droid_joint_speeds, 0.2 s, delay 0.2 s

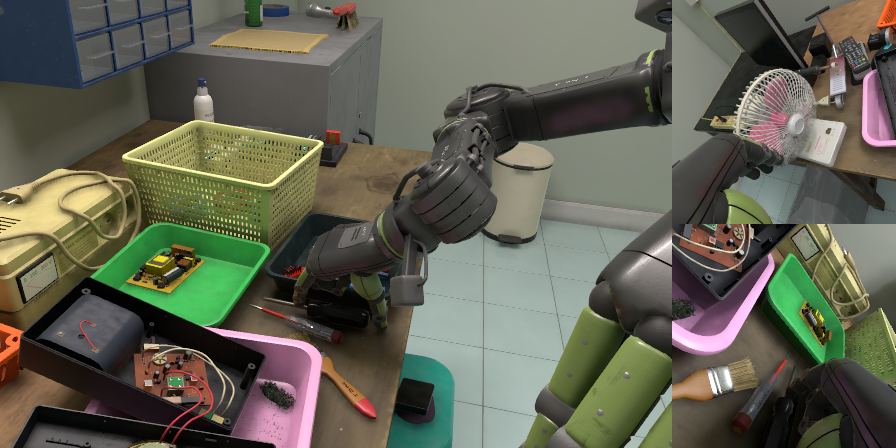R joints 30 63 -41 118 24 -107 79, 407 -424 22, -16 -23 -96, 66 -75 6, 61, tips 15 -5 125, 15 98 125, 7 44 74, -10 40 66, -22 39 59. L joints 107 12 -89 92 -110 88 -99, 511 -38 243, 0 0 -100, -100 0 0, 96, tips 15 12 123, 21 -106 124, 4 -106 125, -13 -107 122, -28 -104 102. Torso joints 305. Camera 715 37 437, -48 -74 -47, -85 53 4

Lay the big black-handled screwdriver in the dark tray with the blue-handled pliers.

[0.00, 0.00, 0.00, 0.00, 0.00, 0.00, 0.00, 0.37, 0.000, 0.000, 0.000, 0.000, 0.000, 0.000, 0.000, 0.000, 0.000, 0.000, 0.000, 0.000, 0.000, 0.000, 0.000, 0.00, 0.00, 0.00, 0.00, 0.00, 0.00, 0.00, 0.00, 0.000, 0.000, 0.000, 0.000, 0.000, 0.000, 0.000, 0.000, 0.000, 0.000, 0.000, 0.000, 0.000, 0.000, 0.000, 0.000]
